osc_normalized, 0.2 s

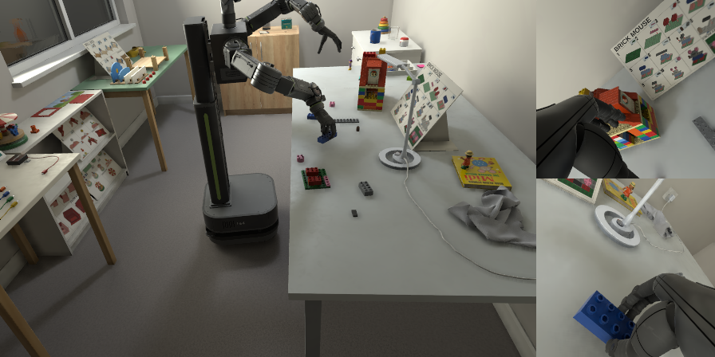R 441 -397 797, 0 0 -100, 58 -81 0, 27, tips 12 19 105, 20 59 106, 5 59 106, -8 34 48, -18 35 43. L 516 -58 1071, 0 0 -100, -100 0 0, 81, tips 13 10 103, 18 -89 104, 3 -90 105, -11 -90 102, -24 -88 86. Base. Camera 104 -1810 1527, 4 84 -55, 99 -8 -6

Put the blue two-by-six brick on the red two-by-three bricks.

[0.002, -0.003, 0.012, 0.000, 0.000, 0.000, 0.70, -0.001, 0.006, -0.004, 0.000, 0.000, 0.000, 0.000, 0.000, 0.000, -0.006, 0.004, -0.005, 0.000, 0.000, 0.000, 0.000, 0.000, 0.000, 0.000, 0.000, 0.000, -1.00, 0.000, 0.000, 0.000, 0.000, 0.000, 0.000, 0.000, 0.000, 0.000, 0.000, 0.000, 0.000, 0.000, 0.000, 0.000, 0.000, 0.000, 0.000]
